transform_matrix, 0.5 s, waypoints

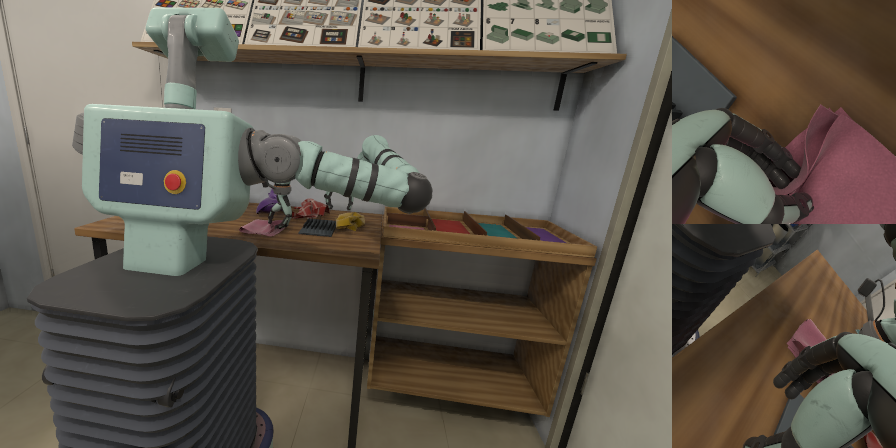R 363 -338 933, 0 -1 -100, 0 100 -1, 44, tips 13 11 105, 18 67 105, 3 68 105. L 453 -90 826, 3 59 -81, 3 81 59, 14, tips 13 -26 104, 18 -52 105, 4 -53 105. Base. Camera -650 -471 1158, 95 13 -27, 15 -99 6
right matrix: -1.000 0.001 0.001 0.363 0.001 1.000 -0.007 -0.338 -0.001 -0.007 -1.000 0.933; gripper: 0.044; thumb: 0.013 0.011 0.105; index: 0.018 0.067 0.105; middle: 0.003 0.068 0.105
left matrix: -0.999 0.034 0.028 0.453 0.044 0.807 0.588 -0.090 -0.002 0.589 -0.808 0.826; gripper: 0.014; thumb: 0.013 -0.026 0.104; index: 0.018 -0.052 0.105; middle: 0.004 -0.053 0.105
base: 0.000 0.000 0.000

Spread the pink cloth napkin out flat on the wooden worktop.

right thumb: 0.013 0.011 0.104
left gripper: 0.003; thumb: 0.013 -0.032 0.103; index: 0.018 -0.049 0.104; middle: 0.004 -0.051 0.105
